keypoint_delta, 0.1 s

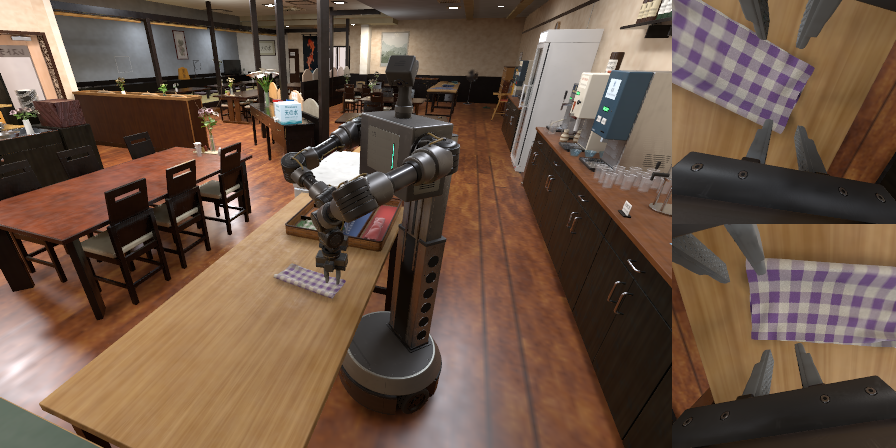R -8 766 1159, -3 100 -9, -98 -1 21, 31. L -9 767 1045, 3 99 11, 97 0 -24, 31. Base. Camera 841, 0 45 89, 100 0 0

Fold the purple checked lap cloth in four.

R522503484501499490497500508 L493501490500501493505500507 B500500500
